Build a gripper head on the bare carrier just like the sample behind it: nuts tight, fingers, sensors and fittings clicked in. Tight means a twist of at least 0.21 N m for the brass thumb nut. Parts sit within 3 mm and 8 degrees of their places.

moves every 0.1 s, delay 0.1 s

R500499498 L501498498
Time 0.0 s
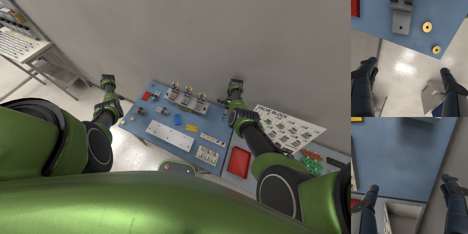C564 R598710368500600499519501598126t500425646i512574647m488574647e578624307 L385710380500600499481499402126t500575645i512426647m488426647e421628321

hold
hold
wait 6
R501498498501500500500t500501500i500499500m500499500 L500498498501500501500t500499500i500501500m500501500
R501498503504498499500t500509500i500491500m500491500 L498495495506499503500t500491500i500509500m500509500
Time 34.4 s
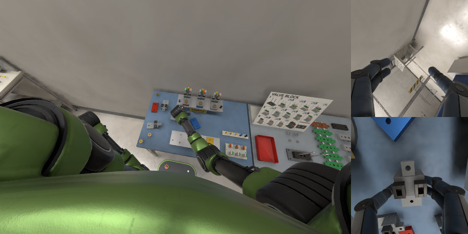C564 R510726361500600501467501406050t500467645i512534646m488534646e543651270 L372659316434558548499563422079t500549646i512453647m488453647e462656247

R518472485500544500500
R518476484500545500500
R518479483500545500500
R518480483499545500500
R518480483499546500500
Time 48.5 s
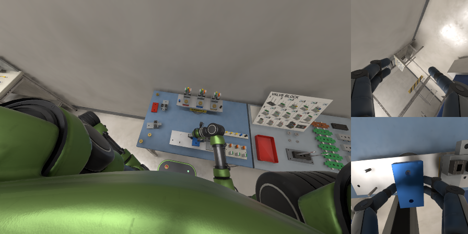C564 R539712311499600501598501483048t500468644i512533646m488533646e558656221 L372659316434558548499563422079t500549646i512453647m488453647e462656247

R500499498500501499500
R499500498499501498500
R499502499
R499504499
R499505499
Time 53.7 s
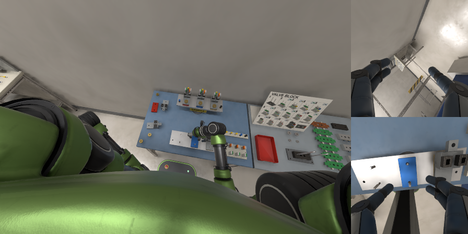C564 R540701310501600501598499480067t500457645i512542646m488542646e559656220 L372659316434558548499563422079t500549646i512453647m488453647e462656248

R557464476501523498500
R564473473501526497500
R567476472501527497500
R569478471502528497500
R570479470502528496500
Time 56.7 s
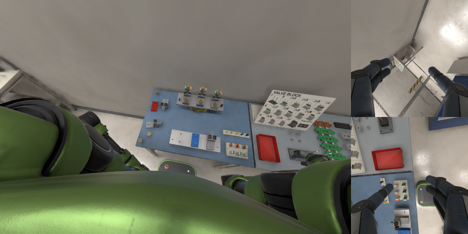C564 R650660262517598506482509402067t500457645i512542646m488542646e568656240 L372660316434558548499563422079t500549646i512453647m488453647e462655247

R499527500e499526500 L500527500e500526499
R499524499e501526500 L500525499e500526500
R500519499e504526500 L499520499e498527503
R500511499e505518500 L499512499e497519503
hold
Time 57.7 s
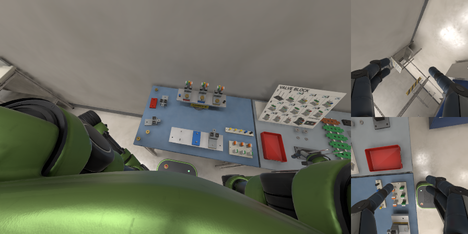C564 R650659262517598505482509402067t500457645i512542646m488542646e569657240 L375660319436559548503565424083t500551646i512450647m488450647e461656248

R499500500 L547531550515492480500
L547531550515491479500
L548530548514490478500
L550529547512489476500
L552529547509488475500
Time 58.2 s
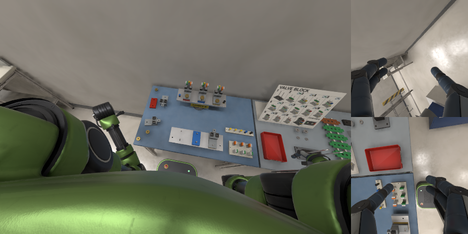C564 R650659262517598505482509402067t500457645i512542646m488542646e569657240 L396673340447566552534573441092t500555646i512446647m488446647e455657249

L553530549506486474500
L552531550502485473500
L550531552498483473500
L548531552493482473500
L547531552488481473500
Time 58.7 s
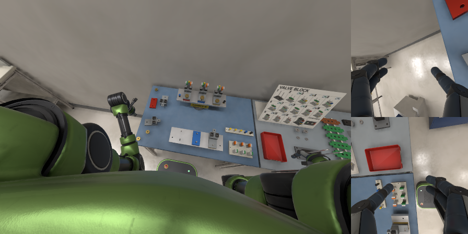C564 R650659262517598505482509402067t500457645i512542646m488542646e568657240 L418686362463581545570556457092t500555646i512446647m488446647e449658262

L547531551483481473500
L545530550479480475500
L544529548478480477500
L545529547481480480500
L544530545487480482500
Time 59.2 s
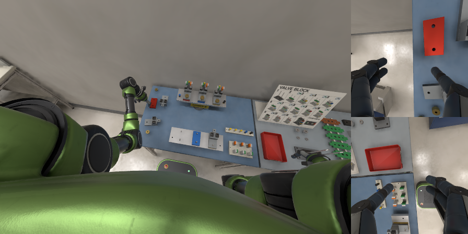C564 R650659262517598505482509402067t500457645i512542646m488542646e569657239 L438701383486598512595516473092t500555646i512446647m488446647e444652292

L535530535492484487500
L523529523496489491500
L511523511
L504516504500497498500
L500508500
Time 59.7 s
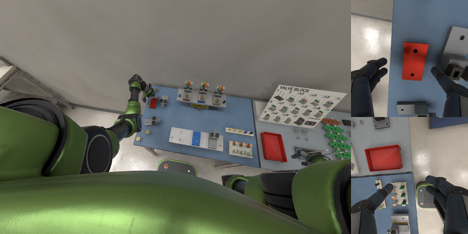C564 R650659262517598505482509402067t500457645i512542646m488542646e568657239 L450714395500600499599500490092t500555646i512446647m488446647e443642311

hold
hold
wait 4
L499500500
hold
hold
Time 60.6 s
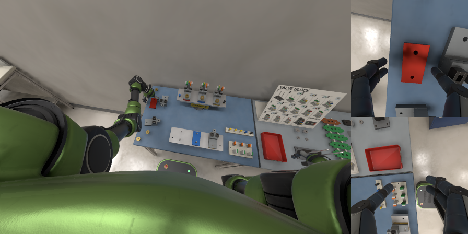C564 R650659262517598505482509402067t500457645i512542646m488542646e568657239 L450715395501600500600499491092t500555646i512446647m488446647e443642312

hold
L499504499
L499509499501501500500
L499509499
hold
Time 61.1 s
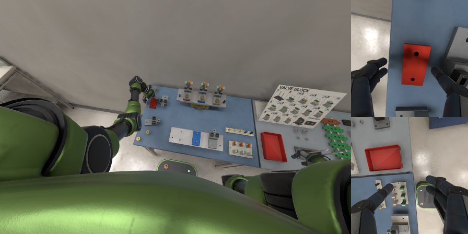C564 R650659262517598505482509402067t500457645i512542646m488542646e568657239 L449717395501600500600499490092t500555646i512446647m488446647e443641312

L499501499
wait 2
L499501498t500493500i500507500m500507500
L499503497t500490500i500511500m500511500
L500503498t500490500i500511500m500511500
L500502498t500489500i500511500m500511500
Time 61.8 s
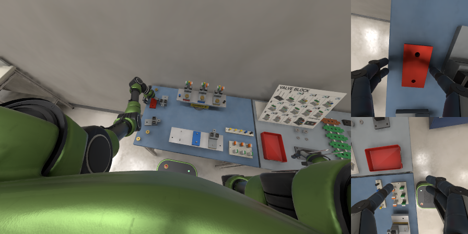C564 R650659262517598505482509402067t500457645i512542646m488542646e568657239 L449718395501600501599500490081t500549646i512451647m488451647e442641312

L500501499500501499500t500502500i500512500m500512500
Li500512500m500512500
Li500512500m500512500
L500499499500500500500t500497499i500501499m500501499
Lt500486498i500504498m500504498
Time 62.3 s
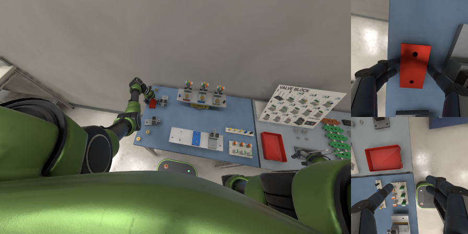C564 R650659262517598505482509402067t500457645i512542646m488542646e568657239 L449719395501600501599499489063t500548646i512468647m488468647e442641313

Lt500476496i500511497m500511497
Lt500472494i500518496m500518496
Li500517496m500517496
Lt500475494i500520495m500521495
hold
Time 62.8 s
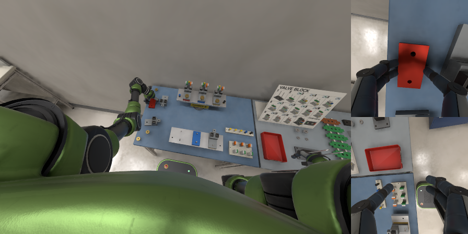C564 R650659262517598505482509402067t500457645i512542646m488542646e568657239 L449719395501600500599499489048t500536644i512471646m488471646e442641312

Li500520495
hold
L500485499
L500460499
L507444491
L519445475500501500500
R500500498 L532460456
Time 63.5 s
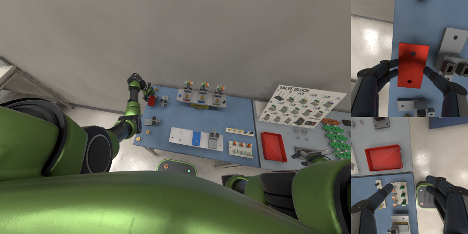C564 R650659262517598505482508402067t500457645i512542646m488542646e569657239 L451707393501600501599499489048t500536644i512471646m488471646e443643309

L539475444499502500500
L543485438
L546490435499502500500
L548491434
L548489435499502499500
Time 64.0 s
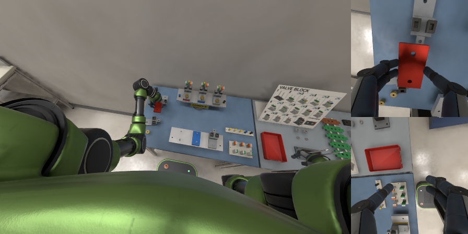C564 R650659262517598505482509402067t500457645i512542646m488542646e568657239 L468697370500600501599500487048t500536644i512471646m488471646e449653288

L548489436500502499500
L548490437500502499500
L547491437
L546489437499502499500
L546489437
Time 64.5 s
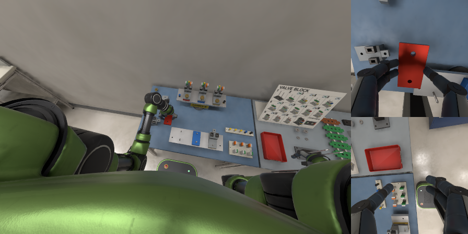C564 R650659262517598505482509402067t500457645i512542646m488542646e568657240 L489693343500600501599500484048t500536644i512471646m488471646e450658265

L545491438499502499500
L541497444
L533504455500501499500
L523510470500501499500
L511513484
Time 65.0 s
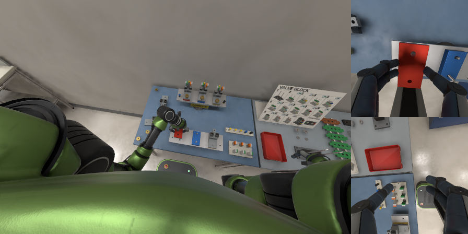C564 R650659263517598505482509402067t500457645i512542646m488542646e568657240 L507691319500600501598500482048t500536644i512471646m488471646e444657252

L503512494
L500509498
L499505499
hold
hold
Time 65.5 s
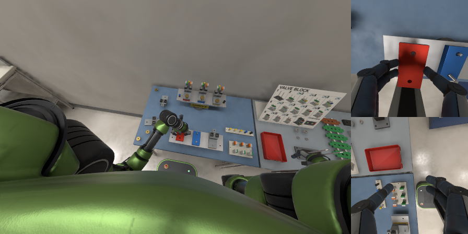C564 R650659262517598505482509402067t500457645i512542646m488542646e568657240 L509696317501600500598499482048t500536644i512471646m488471646e442657250

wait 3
L499498500500499500500
L499500500
L499503500
L499505500
L500506500
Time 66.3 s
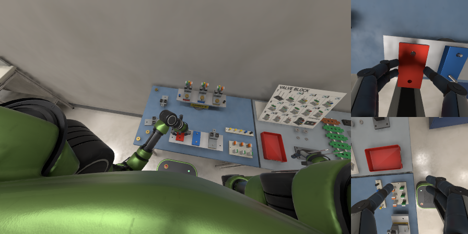C564 R650659262517598505482509402067t500457645i512542646m488542646e568657240 L509696317501600500598499482048t500536644i512471646m488471646e442657250

L500506499
L500506499501500500500
L499505499
L499505499
L499505500
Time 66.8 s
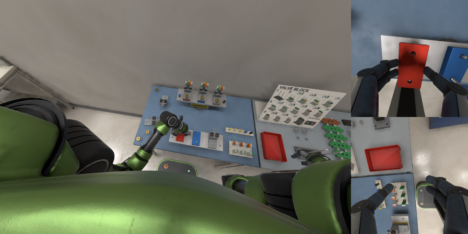C564 R650659262517598505482509402067t500457645i512542646m488542646e568657240 L509699317501600501598499482048t500536644i512471646m488471646e442657250

L499506500
L499506500
L499506500t500476495i500521494m500521494
L499506501
L499507501
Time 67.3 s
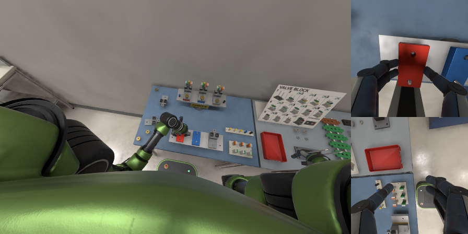C564 R650659263517598506482509402067t500457645i512542646m488542646e568657240 L509702317501600501598499482048t500536644i512472646m488471646e441657250

L499506500
L499506500
L500506499
L500506499
L499507499
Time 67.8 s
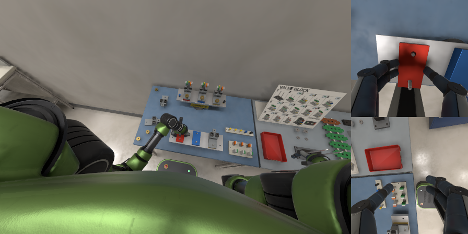C564 R650659262517598505482509402067t500457645i512542646m488542646e568657240 L509705317501600501598499482048t500537645i512472646m488472646e441657249

L499507499
hold
hold
hold
hold
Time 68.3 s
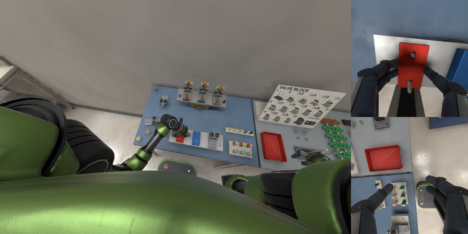C564 R650659263517598506482509402067t500457645i512542646m488542646e568657240 L509706317501600501598500482048t500537645i512472646m488472646e441657249

L499499500500500500500
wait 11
Lt500480496i500516495m500516495
L499502499t500492499i500506499m500506499
L499504499t500501500i500499500m500499500
Lt500502500i500498500m500498500
L499504499499500500500t500503500i500497500m500497500
Lt500504500i500496500m500496500
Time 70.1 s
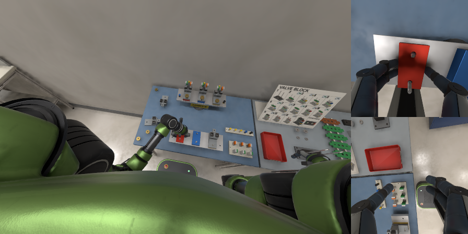C564 R650659263517598506482509402067t500457645i512542646m488542646e568657240 L509707317501600501598500482052t500539645i512470646m488470646e441657249

Lt500512500i500483500m500483500
Lt500522500i500471500m500471500
Lt500531498i500464498m500465498
Lt500523500i500457494m500457494
Lt500511500i500466493m500467493
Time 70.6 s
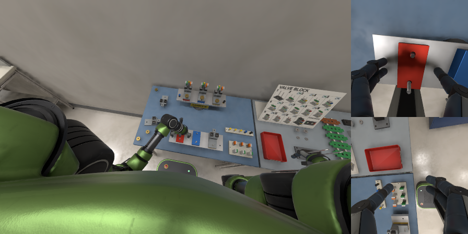C564 R650659263517598506482509402067t500457645i512542646m488542646e568657240 L509707317500600501598500482109t500566645i512440646m488440646e441657250

Li500488498m500491499
Lt500499501i500508504m500509504
L500499500i500514505m500514505
L500496500t500498501i500511504
L499474499t500497501
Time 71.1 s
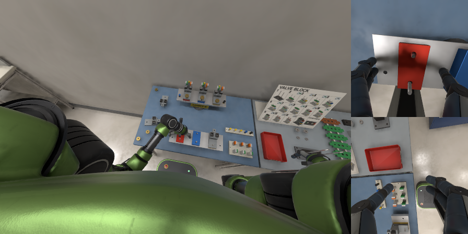C564 R650659262517598505482509402067t500457645i512542646m488542646e568657240 L509707317501600500598499482126t500572645i512427645m488428646e441657249

L498449499500501500500t500496501i500504502m500504502
L494438506500510500500t500499500i500501501m500501501
L489443516501521500500i500501500
L485463526505530502500
L483483531511534503500
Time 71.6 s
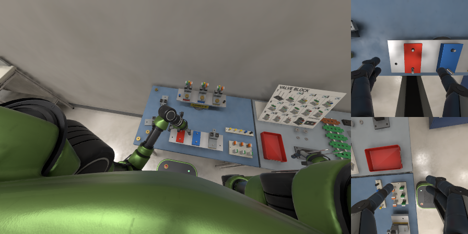C564 R650659263517598506482509402067t500457645i512542646m488542646e568657240 L507687320501600502595499468120t500569646i512432647m488432647e445657253

L484497530518535505500
L486502526524534505500
L486504523526534507500
L486505522527534508500
L486506523525535510500
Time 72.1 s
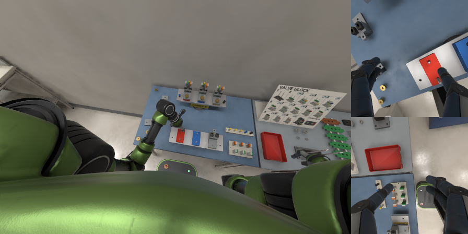C564 R650659262517598505482509402067t500457645i512542646m488542646e568657240 L501686333501595531566522429121t500570646i512432647m488432647e447658257

L486506526523536512500
L483509533521537514500
L479511542519537517500
L475512552515537519500
L474512558511537521500
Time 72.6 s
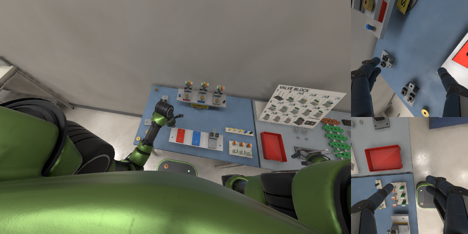C564 R650659262517598505482509402067t500457645i512542646m488542646e568657240 L495689348509581558515556419121t500570646i512432647m488432647e446658255

L476509554507538521500
L480506545504539522500
L484504536501539522500
L487503531498539522500
L489503528494538521500
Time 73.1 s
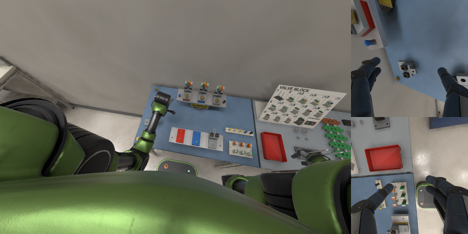C564 R650659262517598505482509402067t500457645i512542646m488542646e568657239 L487693368518581556451557434121t500570646i512432647m488432647e452657268

L489503528490537522500
L489503527486535522500
L489502527483534521500
L490502528478532520500
L490502529475530520500
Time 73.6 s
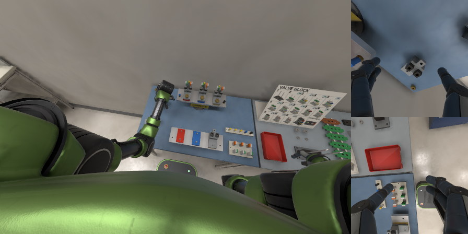C564 R650659262517598505482509402067t500457645i512542646m488542646e568657240 L482695379515594530409525466121t500570646i512432647m488432647e459653286

L489504530478530517500
L488507531483532513500
L489513527490529507500
L492518521496523503500
L495519512500514501500
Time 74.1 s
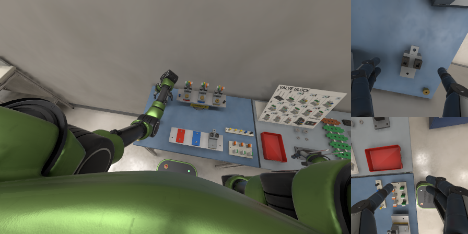C564 R650659262517598505482509402067t500457645i512542646m488542646e568657239 L477699391500600499400500507121t500570646i512432647m488432647e465642308

L497515505501507500500
L498509501
hold
hold
hold
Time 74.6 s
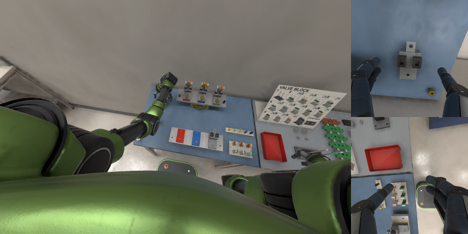C564 R650659262517598505482509402067t500457645i512542646m488542646e568657239 L476704393499600499401500516121t500570646i512432647m488432647e466641310

hold
L499507498t500498500i500503500m500502500
L500514497t500489500i500511500m500511500
L499519497i500511500
L499519498t500490499i500511499m500510499
L499518499t500490499i500511499m500510499
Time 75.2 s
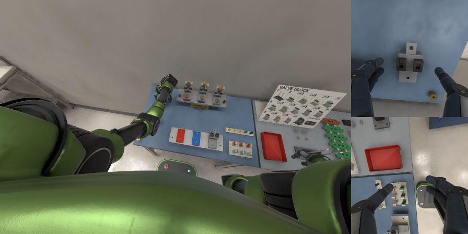C564 R650659262517598505482509402067t500457645i512542646m488542646e568657239 L476708393500600499401500516103t500561646i512441647m488440647e466641310

L500516499t500489500i500512500m500511500
L500510499t500488500i500513500m500512500
Lt500488500i500513500m500512500
Lt500488500i500512500m500512500
Lt500488500i500512500m500512500
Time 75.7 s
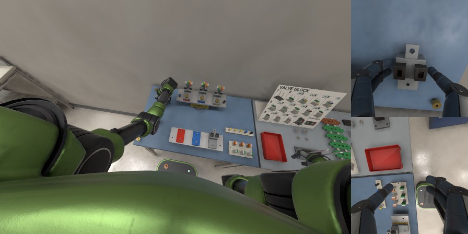C564 R650659262517598505482509402067t500457645i512542646m488542646e568657239 L476714393500600499401500516070t500545646i512458646m488456647e466640311

Lt500488500i500512500m500512500
Lt500492500i500510500m500512500
Lt500492498i500506499m500504499
Lt500482495i500513497m500511497
Lt500474491i500519494m500517495
Lt500475492i500519495
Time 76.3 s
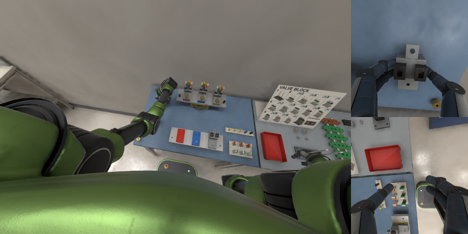C564 R650659262517598505482509402067t500457645i512542646m488542646e568657239 L476714393500600500401500516051t500535645i512467647m488467647e466640311

L501490495500494500500t500474492i500522494m500520495
L505474486500485500500t500475493
L509466477502476499500
L513471469506470496500
L514480467512468491500
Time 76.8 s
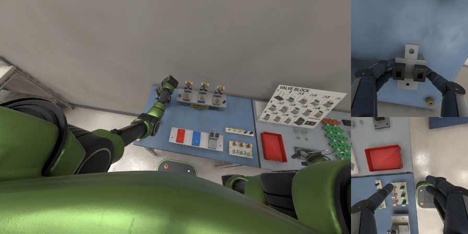C564 R650659262517598505482508402067t500457645i512542646m488542646e568657239 L478708389500600500400500501050t500534645i512467646m488467646e466642308

L513487468519469486500
L511489470523469483500
L510490469523469481500
L511490469520467480500
L512489468516465479500
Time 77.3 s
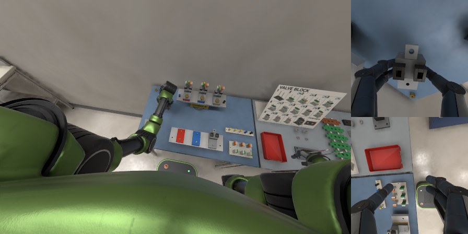C564 R650659262517598505482509402067t500457645i512542646m488542646e568657239 L484702377513595530412525459050t500534645i512467646m488467646e460653288

L513488468512463479500
L514487468508463479500
L514488468504462479500
L514488468500462479500
L514488468497461480500
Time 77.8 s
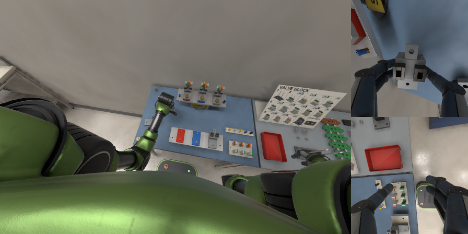C564 R650659262517598505482509402067t500457645i512542646m488542646e568657240 L491697365516582555457556429050t500534645i512467646m488467646e453657269

L515488469494461481500
L515489469490461482500
L515489469487462483500
L515489469484462484500
L515488470482463486500
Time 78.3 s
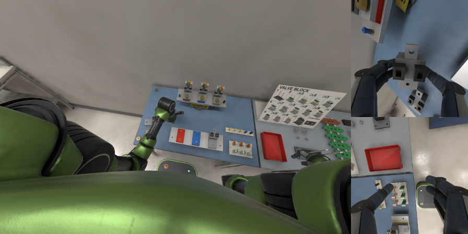C564 R650659262517598505482509402067t500457645i512542646m488542646e568657240 L497693352506584554520552417050t500534645i512467646m488467646e450658262

L515488470479464487500
L514488471476465489500
L514488472473466491500
L514489474471467493500
L515489472474467494500
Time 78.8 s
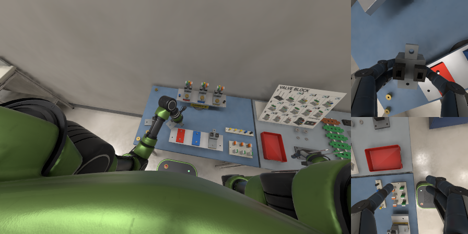C564 R650659262517598505482509402067t500457645i512542646m488542646e568657240 L503688340500597526570518431050t500534645i512467646m488467646e451658264

L517489468481464496500
L516492467489465497500
L513499471495469499500
L508506479499478499500
L503510489
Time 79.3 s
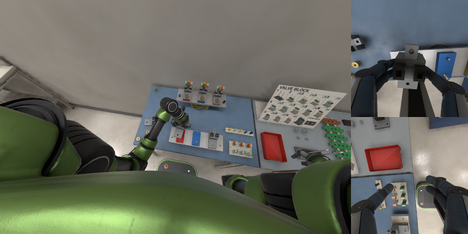C564 R650659262517598505482509402067t500457645i512542646m488542646e568657239 L510686326501600500596499472050t500534645i512467646m488467646e450658261

L500511495
L499509498
L500505499
hold
hold
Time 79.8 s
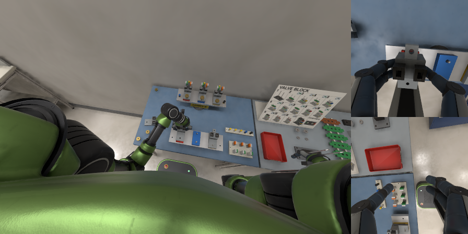C564 R650659262517598505482509402067t500457645i512542646m488542646e568657240 L511690324501600500598499482050t500534645i512467646m488467646e447658257

hold
hold
hold
hold
L498499500498499501500
L498499500497499503500
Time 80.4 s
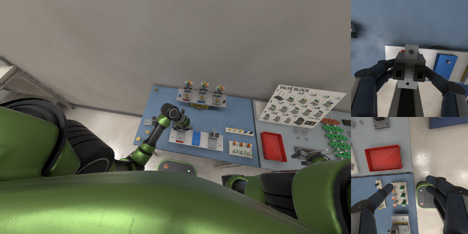C564 R650659262517598505482509402067t500457645i512542646m488542646e568657240 L511690324501600500598499482050t500534645i512467646m488467646e447658257

L498501499
L499503499
L499505499
L499506499
L498506499
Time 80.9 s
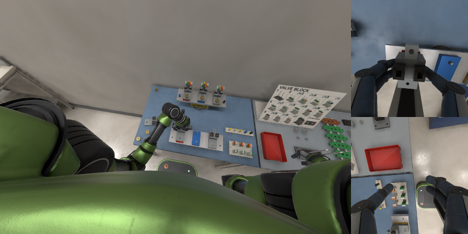C564 R650659262517598505482509402067t500457645i512542646m488542646e568657240 L511692324498600497598501482050t500534645i512467646m488467646e448658258

L499506499
L499505499
L499505499
L498505499
L498505499
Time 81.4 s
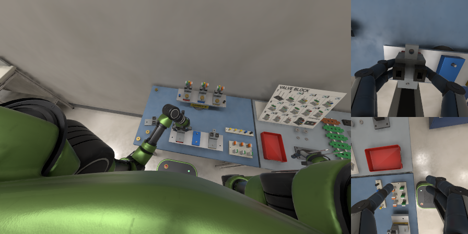C564 R650659262517598505482509402067t500457645i512542646m488542646e568657240 L511695324498600497598501482050t500534645i512467646m488467646e447658258

L499506499
L499506500
L499506500
L499506500
L499506499
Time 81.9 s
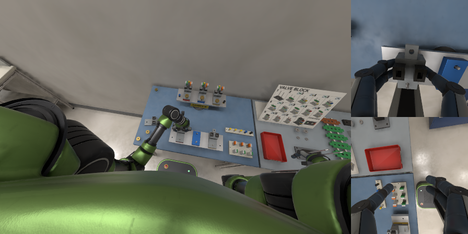C564 R650659262517598505482509402067t500457645i512542646m488542646e568657240 L511698324499600497598501482050t500534645i512467646m488467646e447658257

L499508499
L499498500
hold
L499499500
hold
